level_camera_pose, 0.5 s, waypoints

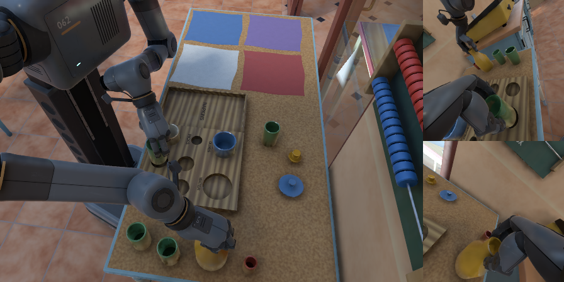R 3 684 222, 0 100 0, 96 0 -27, 33, tips 17 21 123, 26 72 125, 6 70 124, -13 42 57. L -163 730 508, 0 100 1, -53 -1 85, 44, tips 18 -15 124, 26 -75 125, 6 -75 124, -14 -43 56. Base. Camera 836, 0 81 59, 100 0 0
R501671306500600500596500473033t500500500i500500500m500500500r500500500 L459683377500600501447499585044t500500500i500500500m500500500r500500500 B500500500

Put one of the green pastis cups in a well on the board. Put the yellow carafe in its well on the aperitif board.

R501671306500600500596500473018t502521495i499488497m500490497r500499500 L459683377499600501447499585029t501478496i499513498m500510498
